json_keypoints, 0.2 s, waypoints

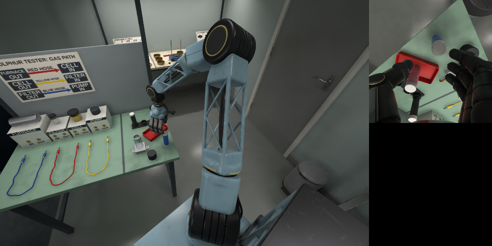R 659 -167 964, 1 0 -100, -52 86 -1, 72, tips 0 -48 176, 30 46 178, 0 47 178, -30 46 178. Camera 4 152 1661, 57 -45 -69, -62 -79 0
{"arm": {"points": [657.5, -166.9, 1083.5, 682.9, -206.6, 964.0, 635.4, -127.9, 963.1], "thumb": [0.0, -48.1, 175.9], "index": [30.3, 45.9, 178.0], "middle": [0.0, 47.0, 178.2], "ring": [-30.3, 46.5, 177.7]}}

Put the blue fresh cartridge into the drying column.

{"arm": {"points": [631.7, -167.6, 1076.5, 655.8, -206.8, 956.6, 607.4, -129.0, 956.4], "thumb": [0.0, -48.9, 175.5], "index": [30.3, 46.1, 177.9], "middle": [0.0, 46.6, 178.3], "ring": [-30.3, 46.6, 177.6]}}
